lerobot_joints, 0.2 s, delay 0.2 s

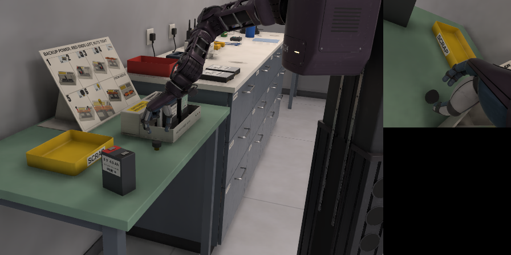R joints 65 64 -105 122 17 -54 85, 425 -208 69, 0 1 -100, 100 5 0, 41, tips 13 12 105, 20 66 105, 5 66 105, -9 35 51, -18 33 47. Torso joints 753. Base. Camera 548 866 484, -19 -92 -35, -98 19 4
{"j1.pos": 65.0, "j2.pos": 63.8, "j3.pos": -105.1, "j4.pos": 121.5, "j5.pos": 17.2, "j6.pos": -54.4, "j7.pos": 84.7, "grip.pos": 50, "thumb_x.pos": 12.7, "thumb_y.pos": 12.4, "thumb_z.pos": 104.7, "index_x.pos": 20.3, "index_y.pos": 65.6, "index_z.pos": 104.9, "middle_x.pos": 5.4, "middle_y.pos": 65.8, "middle_z.pos": 105.2, "ring_x.pos": -8.8, "ring_y.pos": 34.6, "ring_z.pos": 51.5, "little_x.pos": -18.0, "little_y.pos": 33.4, "little_z.pos": 47.4, "t1.pos": 753.4, "forward.pos": 0.0, "left.pos": 0.0, "turn_left.pos": 0.0}

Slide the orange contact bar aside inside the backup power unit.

{"j1.pos": 72.8, "j2.pos": 74.3, "j3.pos": -100.4, "j4.pos": 133.7, "j5.pos": 28.7, "j6.pos": -66.2, "j7.pos": 85.0, "grip.pos": 50, "thumb_x.pos": 12.5, "thumb_y.pos": 12.0, "thumb_z.pos": 104.6, "index_x.pos": 20.3, "index_y.pos": 66.4, "index_z.pos": 105.0, "middle_x.pos": 5.5, "middle_y.pos": 65.4, "middle_z.pos": 105.2, "ring_x.pos": -8.7, "ring_y.pos": 33.4, "ring_z.pos": 55.0, "little_x.pos": -18.0, "little_y.pos": 33.4, "little_z.pos": 48.4, "t1.pos": 754.0, "forward.pos": 0.0, "left.pos": 0.1, "turn_left.pos": 0.0}
